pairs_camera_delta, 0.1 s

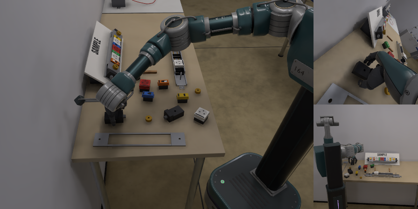R -165 43 978, -2 71 70, -10 -70 71, 58, tips 15 10 124, 24 83 125, 6 83 125, -10 40 66, -22 39 59. Base. Camera 744, 2 -71 -70

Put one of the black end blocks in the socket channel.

position x=+0 y=+0 z=+0 grip=-5 thumb thumb_x=+0 thumb_y=+4 thumb_z=+0 index index_x=+0 index_y=-3 index_z=+0 middle middle_x=+0 middle_y=-3 middle_z=+0 little little_x=+0 little_y=+0 little_z=+0 | base forward=+0 left=+0 turn_left=+0.0
